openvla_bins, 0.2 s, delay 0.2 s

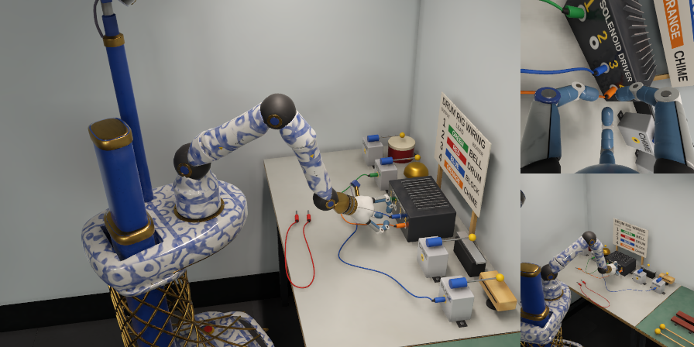R 401 138 1838, 83 26 49, 51 1 -86, 28, tips 0 -22 133, 19 11 133, -19 11 133. Base. Camera 1188, -6 -85 -53

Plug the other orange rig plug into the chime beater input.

121 121 137 125 102 116 50 128 128 128 128 128 128 128 128 128 128 128 128
